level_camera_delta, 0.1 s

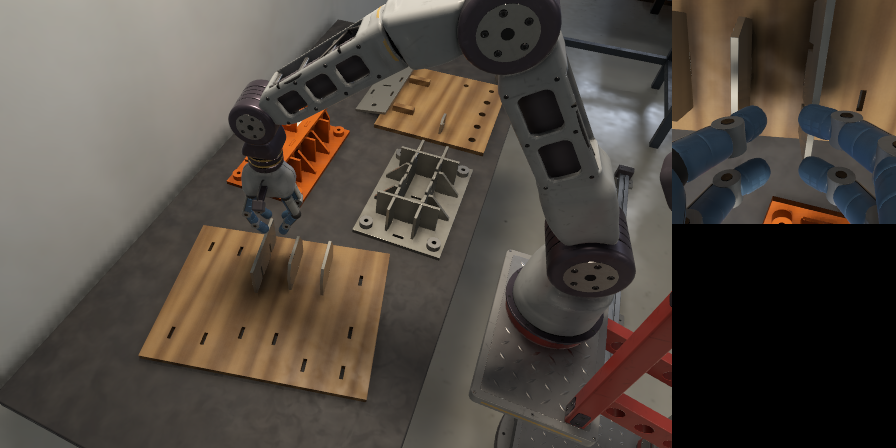R -121 708 628, 0 100 0, -100 0 8, 18, tips 18 -17 147, 18 17 147, -18 17 147, -18 -17 146. Base. Camera 840, 0 75 66, 100 0 0

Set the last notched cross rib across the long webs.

R474516481499511500500i500500500m500501499r500500500 B500500500
